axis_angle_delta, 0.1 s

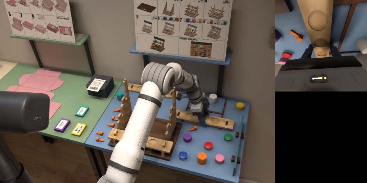R 549 -402 24, -14 -31 -94, 92 -40 0, 58. Base. Camera -417 -141 1090, 75 4 -66, -4 -99 -11

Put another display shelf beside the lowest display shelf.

position: -0.1 0.0 1.9; rotation: 0.11 -0.98 -0.16 0.1; gripper: 4.8
base: 0.0 0.0 0.0
